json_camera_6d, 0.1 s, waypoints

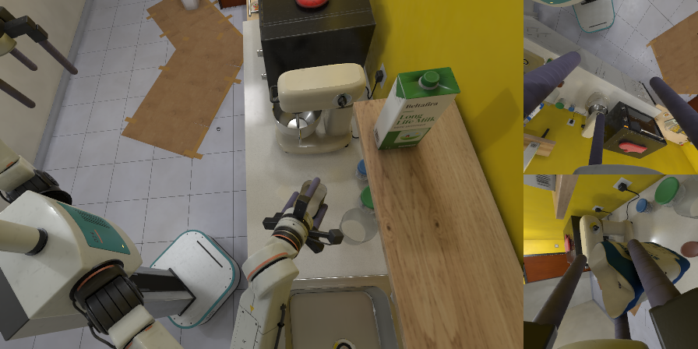R 124 51 670, 45 -51 73, 70 71 7, 72. L -491 -215 610, 13 38 91, -73 -59 35, 116. Camera 2013, -13 -38 -91
{"right": {"position": [0.124, 0.051, 0.670], "rotation": [0.559, -0.482, -0.675, 0.698, 0.713, 0.069], "gripper": 0.072}, "left": {"position": [-0.491, -0.215, 0.610], "rotation": [-0.671, 0.713, -0.202, -0.730, -0.587, 0.351], "gripper": 0.116}}

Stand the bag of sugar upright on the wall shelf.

{"right": {"position": [0.137, 0.028, 0.593], "rotation": [0.578, -0.339, -0.743, 0.545, 0.838, 0.042], "gripper": 0.066}, "left": {"position": [-0.492, -0.215, 0.610], "rotation": [-0.671, 0.714, -0.201, -0.729, -0.586, 0.352], "gripper": 0.116}}
